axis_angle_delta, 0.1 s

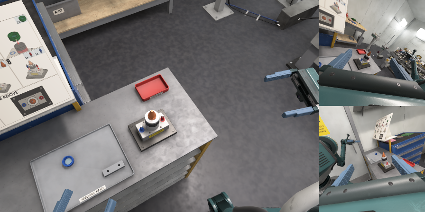R 365 -257 314, 23 97 -10, 97 -23 -2, 110. L 313 302 308, 78 -62 -8, -56 -75 34, 110. Base. Camera 206 188 845, 43 -21 -88, -40 -92 2

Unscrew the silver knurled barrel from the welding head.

right position: 0.0 0.1 0.0
left position: 0.0 0.1 0.0
base: 1.5 -2.9 2.4
